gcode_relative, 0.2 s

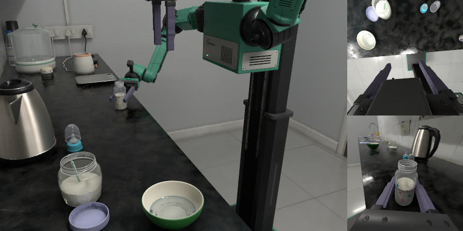R 440 -224 45, 56 79 -24, 81 -58 -1, 47. L 397 192 322, 0 0 -100, 0 -100 0, 80. Camera 656 912 441, -34 -86 -38, -93 37 0

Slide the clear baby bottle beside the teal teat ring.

T1 G91 G1 X0.0 Y-0.1 Z1.0 A0.0 B0.0 C0.0 S42.5
